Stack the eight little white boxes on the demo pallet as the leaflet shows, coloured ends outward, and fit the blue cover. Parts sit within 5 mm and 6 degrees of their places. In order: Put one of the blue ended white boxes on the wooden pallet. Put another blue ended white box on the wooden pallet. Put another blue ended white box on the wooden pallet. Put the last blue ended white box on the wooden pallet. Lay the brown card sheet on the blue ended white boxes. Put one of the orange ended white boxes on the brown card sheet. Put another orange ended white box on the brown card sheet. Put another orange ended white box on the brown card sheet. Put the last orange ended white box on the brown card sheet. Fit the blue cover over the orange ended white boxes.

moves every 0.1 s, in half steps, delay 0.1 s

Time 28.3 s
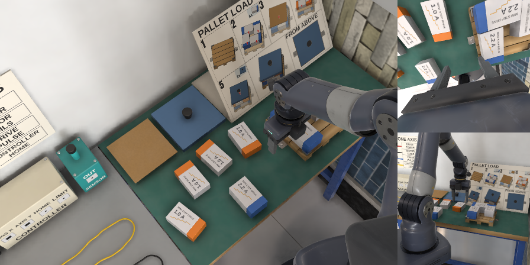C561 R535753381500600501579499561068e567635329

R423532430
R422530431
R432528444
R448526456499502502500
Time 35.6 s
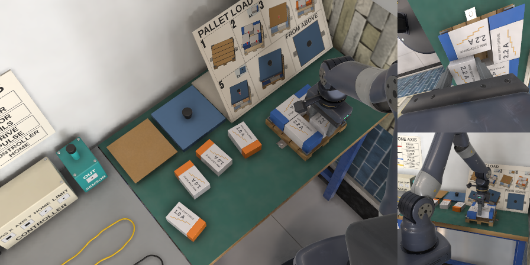C561 R565764400500600500439500579054e576642346

R500514500
R501508498
R502504497
R503502500
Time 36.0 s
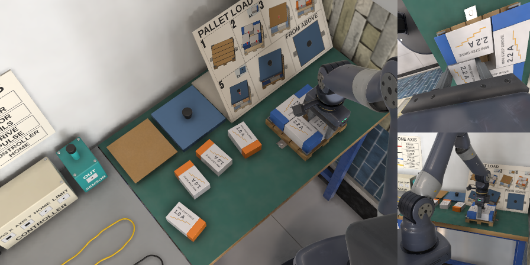C561 R565768400500600500439500579054e576643348

hold
R501500498
hold
hold
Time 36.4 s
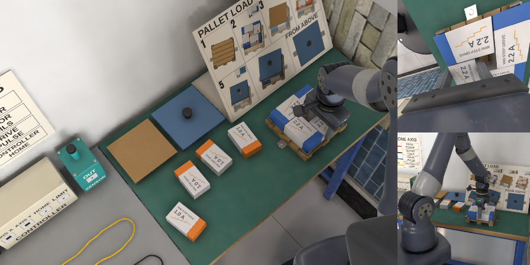C561 R565768400500600500439500579054e576643348

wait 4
R500500497
hold
hold
hold
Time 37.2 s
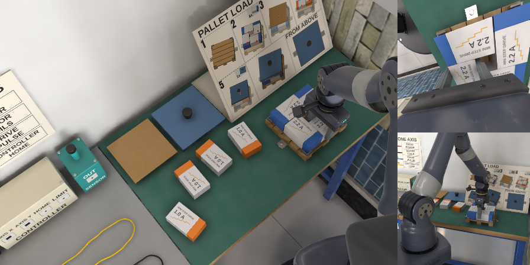C561 R565768400500600500439500579054e575643348

R500500500499500502514
hold
hold
hold
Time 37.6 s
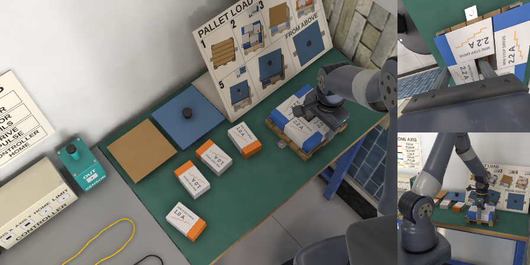C561 R565768400500600500439500579068e575643349

R501494498
R502470497502500501500
R501444496503500502500
R482426494508500506500
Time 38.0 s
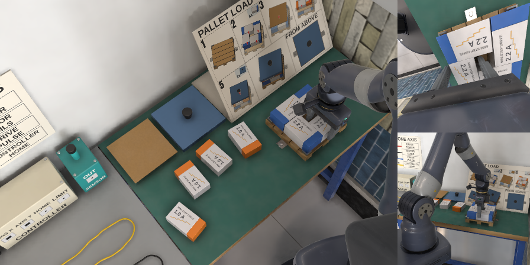C561 R565762399499600501439499579068e577640344

R456422492514500511460
R426444485518500513460
R406470479518500513460
R392490477518500513466
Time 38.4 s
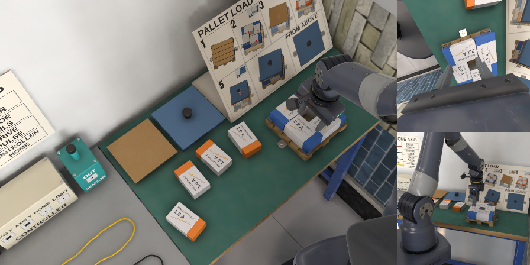C561 R550750397490599513439484578047e575634331

R389500474518498516500
R390508473518498516500
R389508472518500516500
R390508467516500515500
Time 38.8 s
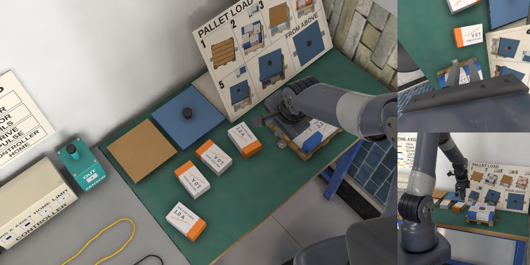C561 R526751391480594526442467574022e568634327

R391508468516500515500
R396508472516500515500
R401506476516500515500
R416506479514498511500
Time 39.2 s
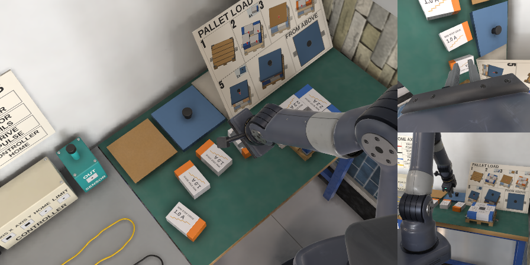C561 R503753385471588537446453569022e559636325

R429504482513498510500
R439502484510500510500
R444500485508500509500
R444502485508500509500
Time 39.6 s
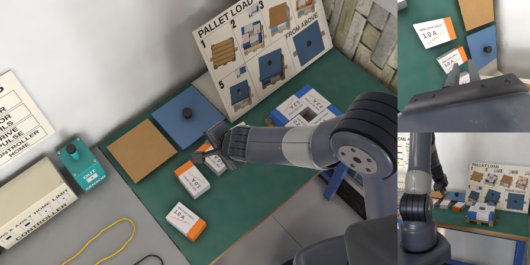C561 R488753382465583544448444565022e551638324

R442504487508500509500
R440506483510500507500
R439506482511500508500
R428508479512500511500
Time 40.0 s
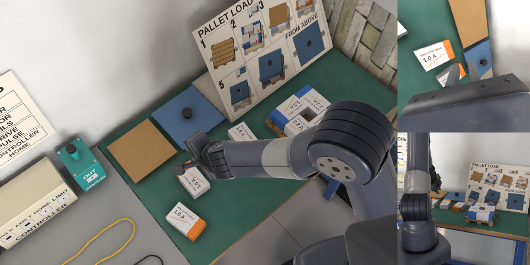C561 R475755378461577550452437560022e542642323

R421514476513500512500
R421528476515500514500
R424540478515500514500
R445544486512500511500
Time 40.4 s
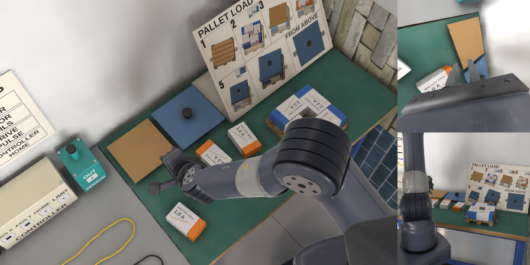C561 R457761373454568558458427553022e528651321

R470542493508500506500
R488528499505500504500
R497512500
R502502501
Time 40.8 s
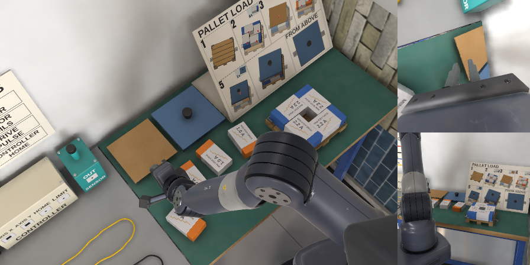C561 R453768372452564560460423550022e522657322

hold
R503500500
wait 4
R503498502
hold
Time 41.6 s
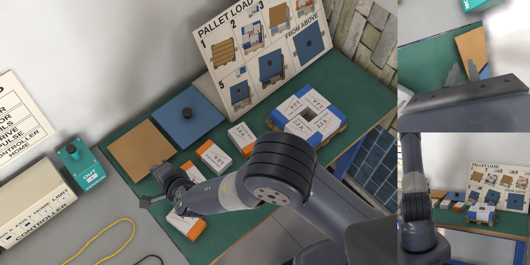C561 R453768372452564560460423550022e522658322

R503498500
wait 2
R497510510
R491522518
R488526519
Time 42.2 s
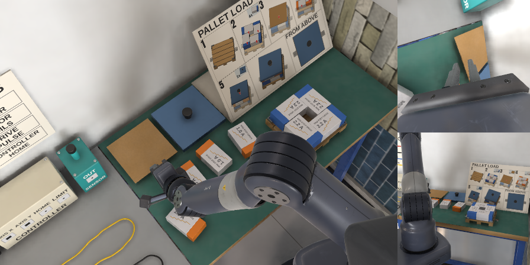C561 R452770374452564560460423550022e520660324

R488520516
R486508519
R485500524
R490500520
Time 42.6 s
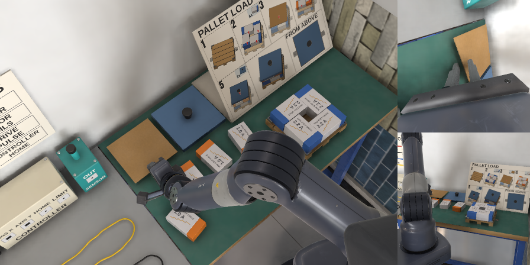C561 R450773377452564560460423550022e518663326

R495498514502500501500
R497490508508500506500
R499482504514500511500
R501484498510500510500
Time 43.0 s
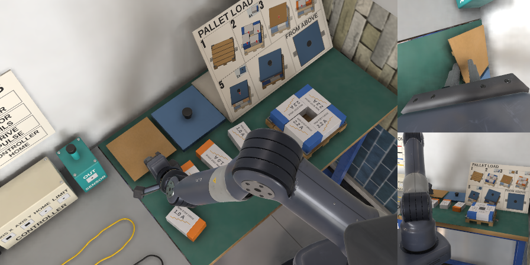C561 R448773381451562562461421548022e518665327

R501492498504500505500
hold
R503500500500500500478
hold
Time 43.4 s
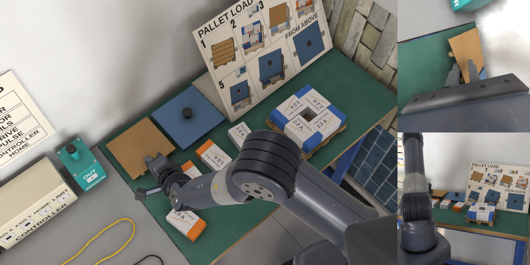C561 R447771381449557564465418545022e517665327

hold
hold
hold
hold
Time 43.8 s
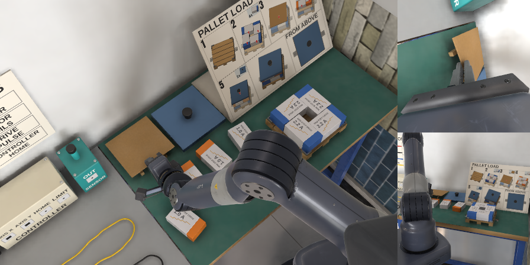C561 R447771381449557565465417544006e517665327

hold
hold
R503476500505500504500
R504450498510500507500
R504432495513500510500
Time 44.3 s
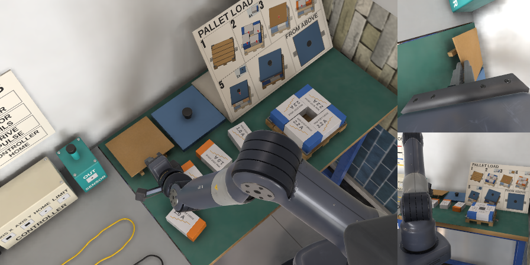C561 R447767381447553566467415542004e519662325

R506424495516500512500
R521426496511508508500
R537432498503518502500
R557448498500528500500
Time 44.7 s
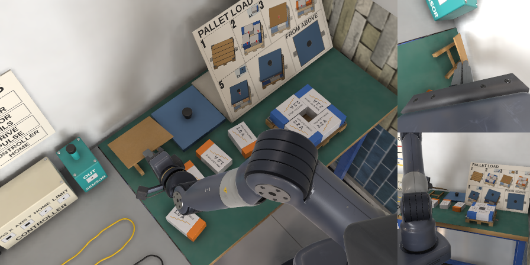C561 R450752380447544573474410535002e525654321

R575464496500534500500
R581472496500538500500
R580474497500540500500
R583476502500540500500
